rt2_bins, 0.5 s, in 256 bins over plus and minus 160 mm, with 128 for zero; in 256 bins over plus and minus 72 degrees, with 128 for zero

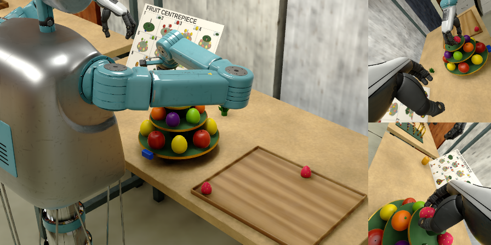R 414 -24 1078, 0 0 -100, 62 79 0, 25, tips 15 27 124, 21 66 125, 4 68 125. L 458 239 1184, 0 0 -100, -53 85 0, 55, tips 15 -12 124, 21 -81 125, 4 -82 125. Base. Camera -697 -1176 1897, 62 60 -51, 69 -73 -2

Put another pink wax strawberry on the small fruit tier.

0 127 128 118 128 128 128 228 128 128 128 128 128 128 128 128 128 128 128 128 128 128 128 108 128 128 128 128 128 128 128 128 128 128 128 128
